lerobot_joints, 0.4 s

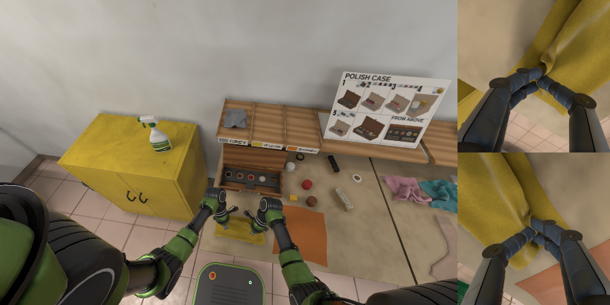R joints -16 -4 79 25 -97 41, 373 -93 825, 14 0 -99, 87 -48 12, 0, tips 0 -6 146, 12 4 148, -12 5 147. L joints -17 -1 76 25 -97 42, 387 82 825, 14 -1 -99, -88 -47 -12, 0, tips 0 15 144, 12 3 145, -12 2 145. Torso joints 814. Base. Camera 106 11 1811, 59 9 -80, 14 -99 0
{"right_j1.pos": -16.3, "right_j2.pos": -3.6, "right_j3.pos": 78.7, "right_j4.pos": 25.1, "right_j5.pos": -97.0, "right_j6.pos": 41.5, "right_grip.pos": 0, "right_thumb_x.pos": 0.0, "right_thumb_y.pos": -6.3, "right_thumb_z.pos": 146.4, "right_index_x.pos": 11.5, "right_index_y.pos": 4.2, "right_index_z.pos": 147.8, "right_middle_x.pos": -11.5, "right_middle_y.pos": 4.8, "right_middle_z.pos": 147.3, "left_j1.pos": -17.4, "left_j2.pos": -1.1, "left_j3.pos": 76.0, "left_j4.pos": 25.3, "left_j5.pos": -96.5, "left_j6.pos": 41.7, "left_grip.pos": 0, "left_thumb_x.pos": 0.0, "left_thumb_y.pos": 14.8, "left_thumb_z.pos": 143.9, "left_index_x.pos": 11.5, "left_index_y.pos": 3.0, "left_index_z.pos": 145.2, "left_middle_x.pos": -11.5, "left_middle_y.pos": 1.7, "left_middle_z.pos": 144.7, "t1.pos": 814.3, "forward.pos": 0.0, "left.pos": 0.0, "turn_left.pos": 0.0}

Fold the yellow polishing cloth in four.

{"right_j1.pos": -17.5, "right_j2.pos": -5.7, "right_j3.pos": 81.8, "right_j4.pos": 23.5, "right_j5.pos": -95.5, "right_j6.pos": 40.4, "right_grip.pos": 0, "right_thumb_x.pos": 0.0, "right_thumb_y.pos": 4.7, "right_thumb_z.pos": 142.0, "right_index_x.pos": 11.5, "right_index_y.pos": -5.1, "right_index_z.pos": 144.1, "right_middle_x.pos": -11.5, "right_middle_y.pos": -3.9, "right_middle_z.pos": 143.9, "left_j1.pos": -18.5, "left_j2.pos": -3.2, "left_j3.pos": 79.4, "left_j4.pos": 23.7, "left_j5.pos": -95.5, "left_j6.pos": 40.6, "left_grip.pos": 0, "left_thumb_x.pos": 0.0, "left_thumb_y.pos": 8.0, "left_thumb_z.pos": 141.7, "left_index_x.pos": 11.5, "left_index_y.pos": 8.4, "left_index_z.pos": 142.7, "left_middle_x.pos": -11.5, "left_middle_y.pos": 6.2, "left_middle_z.pos": 142.6, "t1.pos": 814.2, "forward.pos": 0.0, "left.pos": 0.1, "turn_left.pos": 0.0}
